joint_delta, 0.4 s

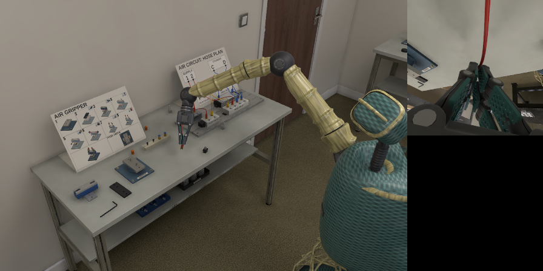R joints 138 26 5 79 14 -64 68, 853 -337 912, 5 58 -81, -100 -1 -7, 5. Torso joints 437. Base. Camera 533 1184 2029, 11 -81 -57, -99 -14 0

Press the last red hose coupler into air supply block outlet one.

R560401402504370530487495 B500500500
